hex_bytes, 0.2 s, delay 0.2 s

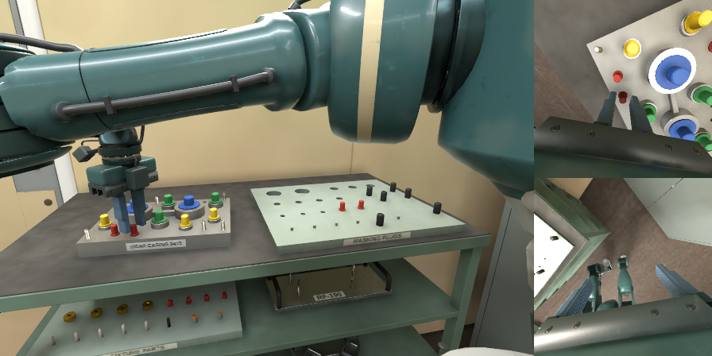R 583 43 437, 0 100 0, 94 0 -35, 110. L -263 237 496, 0 100 0, 45 0 89, 25. Base. Camera 292, 0 29 96, 100 1 0

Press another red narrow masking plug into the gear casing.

80080080080080080000068696B77C800800800C6C800800800
